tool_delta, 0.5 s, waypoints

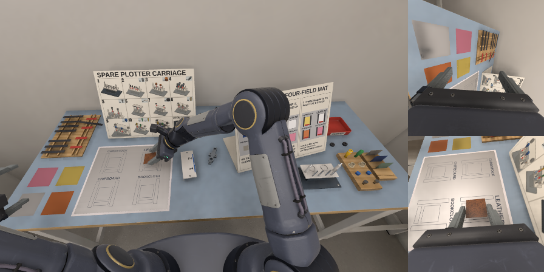R -214 623 412, -71 71 -4, -6 0 100, 50. L -590 534 245, -5 57 82, -3 -82 57, 110. Base. Head -3 50. Camera 664, 0 77 64, 100 0 0

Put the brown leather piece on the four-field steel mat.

R484501514500501501498 L500500500 B500500500
